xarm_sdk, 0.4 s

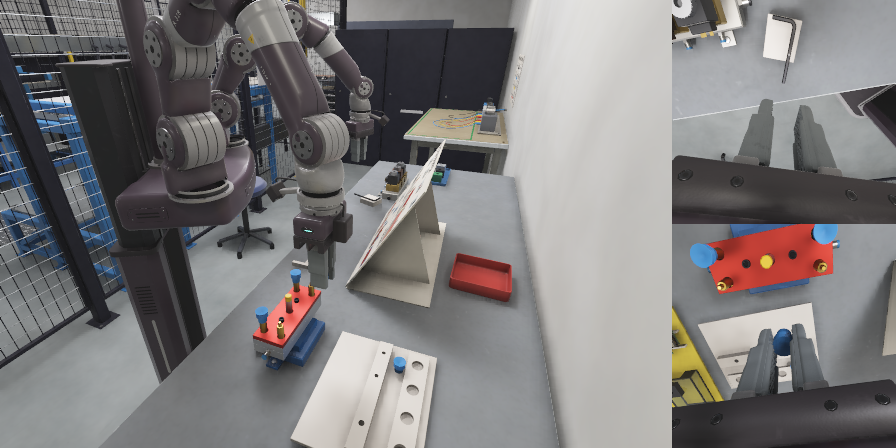R 291 -433 1014, 0 -2 -100, 50 87 -2, 18. L 485 233 1011, 0 0 -100, -78 -63 0, 24. Base. Camera 247 -892 1353, 13 88 -47, 99 -14 0
right.set_servo_cartesian([291.0, -433.4, 1014.4, -179.1, 0.8, 150.1])
right.set_gripper_position(159)
left.set_servo_cartesian([485.4, 233.0, 1011.5, -179.9, 0.1, -51.1])
left.set_gripper_position(213)
base.move(0.0, 0.0, 0.0)

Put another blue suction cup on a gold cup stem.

right.set_servo_cartesian([277.4, -370.5, 1010.3, -179.7, 0.0, 149.6])
right.set_gripper_position(0)
left.set_servo_cartesian([485.6, 232.7, 1011.6, -179.8, 0.1, -51.1])
base.move(0.0, 0.1, 0.0)
